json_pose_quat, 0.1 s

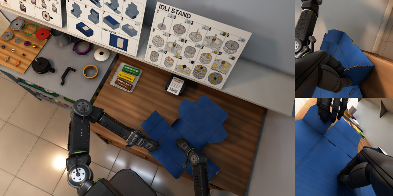R 520 -14 813, 4 17 -98, 20 96 17, 0, tips 10 41 102, 16 38 104, 3 40 103, -11 42 102, -23 44 92. L 414 92 854, 42 -1 -91, 0 100 -2, 0, tips 13 -33 104, 18 -43 105, 7 -43 105, -11 -43 103, -23 -41 92. Base. Camera 250 -7 2122, 27 24 -93, 67 -74 0
{"right": {"position": [0.520, -0.014, 0.813], "rotation": [0.010, 0.101, 0.991, 0.086], "gripper": 0.000, "thumb": [0.010, 0.041, 0.102], "index": [0.016, 0.038, 0.104], "middle": [0.003, 0.040, 0.103], "ring": [-0.011, 0.042, 0.102], "little": [-0.023, 0.044, 0.092]}, "left": {"position": [0.414, 0.092, 0.854], "rotation": [0.215, -0.004, 0.977, -0.007], "gripper": 0.000, "thumb": [0.013, -0.033, 0.104], "index": [0.018, -0.043, 0.105], "middle": [0.007, -0.043, 0.105], "ring": [-0.011, -0.043, 0.103], "little": [-0.023, -0.041, 0.092]}, "base": [0.000, 0.000, 0.000]}

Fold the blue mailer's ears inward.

{"right": {"position": [0.520, -0.014, 0.803], "rotation": [0.008, 0.101, 0.991, 0.083], "thumb": [0.015, 0.055, 0.095], "index": [0.017, 0.029, 0.100], "middle": [0.004, 0.036, 0.102], "ring": [-0.011, 0.043, 0.102]}, "left": {"position": [0.446, 0.086, 0.857], "rotation": [0.157, -0.023, 0.987, -0.008], "thumb": [0.019, -0.069, 0.080], "index": [0.016, -0.024, 0.094], "middle": [0.004, -0.033, 0.099], "ring": [-0.009, -0.036, 0.099]}}
